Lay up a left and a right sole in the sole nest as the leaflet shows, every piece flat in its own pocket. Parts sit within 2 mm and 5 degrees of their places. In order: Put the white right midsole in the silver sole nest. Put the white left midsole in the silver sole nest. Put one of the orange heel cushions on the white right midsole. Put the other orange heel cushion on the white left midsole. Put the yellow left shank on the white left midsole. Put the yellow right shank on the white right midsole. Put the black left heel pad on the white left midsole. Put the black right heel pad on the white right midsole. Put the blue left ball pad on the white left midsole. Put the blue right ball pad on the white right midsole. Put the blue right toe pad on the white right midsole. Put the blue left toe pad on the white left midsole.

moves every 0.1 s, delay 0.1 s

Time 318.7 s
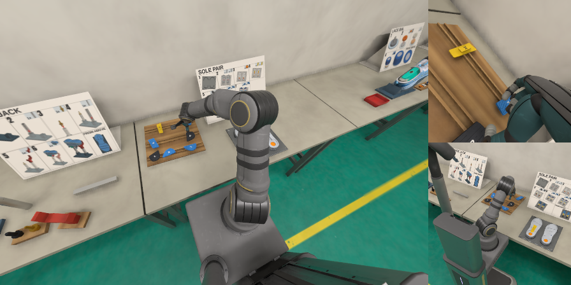C555 R455647380501600499457501590030t513510591i513569592m505537562e517560315 E477554

R447505511
R446504511500499501500
R446504511
R446505512
R450508511
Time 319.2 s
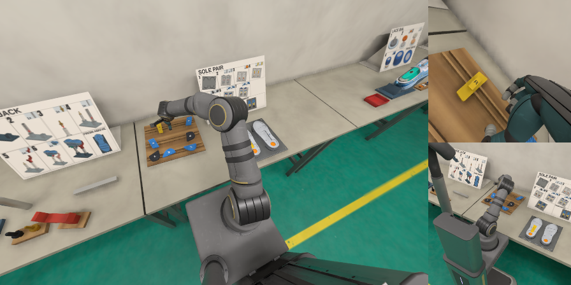C555 R431649385501600499457502590030t513510591i513569592m505537562e503573324 E477554

R465514508
R482516504
R495512502
R500505501
hold
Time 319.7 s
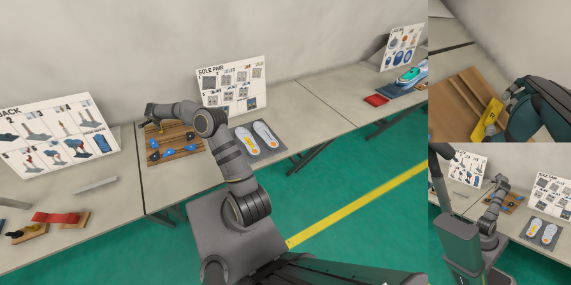C555 R419655387501600499457501590030t513510591i513569592m505537562e496582326 E477554

hold
R501499501500500500500
hold
hold
R501503499
R502507498
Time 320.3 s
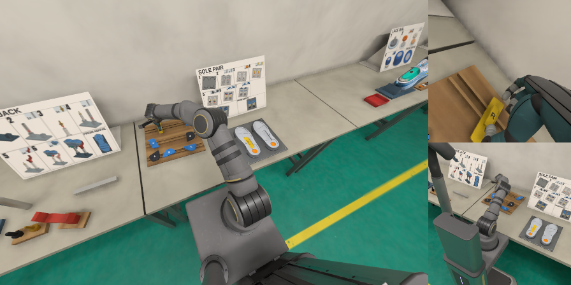C555 R419655387501600499457501590030t513510591i513569592m505537562e496582326 E477554

R502509498
R502508499
R501506500
hold
R500501500
